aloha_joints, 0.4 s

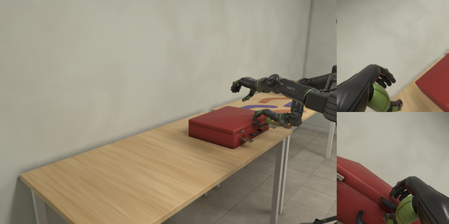R joints 72 13 -122 107 -18 -101 119, 497 -6 117, 74 1 -68, 68 0 74, 42, tips 15 15 125, 21 71 126, 4 74 126, -12 74 122, -28 72 110. L joints 101 108 -95 136 58 -23 36, 424 339 353, 62 -18 -76, -74 19 -64, 42, tips 15 -18 125, 21 -76 125, 4 -75 125, -13 -76 121, -28 -78 109. Torso joints 441. Base. Camera -226 1513 628, 67 -69 -26, -72 -69 -2
[1.757, 1.881, -1.651, 2.373, 1.007, -0.401, 0.620, 0.44, 0.015, -0.018, 0.125, 0.021, -0.076, 0.125, 0.004, -0.075, 0.125, -0.013, -0.076, 0.121, -0.028, -0.078, 0.109, 1.260, 0.236, -2.123, 1.860, -0.314, -1.756, 2.077, 0.44, 0.015, 0.015, 0.125, 0.021, 0.071, 0.126, 0.004, 0.074, 0.126, -0.012, 0.074, 0.122, -0.028, 0.072, 0.110, 0.441, 0.000, 0.000, 0.000]

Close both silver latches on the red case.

[1.757, 1.882, -1.656, 2.374, 1.001, -0.399, 0.623, 0.44, 0.015, -0.019, 0.125, 0.021, -0.075, 0.125, 0.004, -0.076, 0.125, -0.013, -0.075, 0.121, -0.028, -0.077, 0.109, 1.167, 0.269, -2.058, 1.922, -0.410, -1.804, 1.983, 1.00, 0.015, -0.013, 0.123, 0.021, 0.105, 0.125, 0.004, 0.106, 0.125, -0.012, 0.106, 0.122, -0.028, 0.103, 0.103, 0.442, 0.000, 0.000, 0.000]
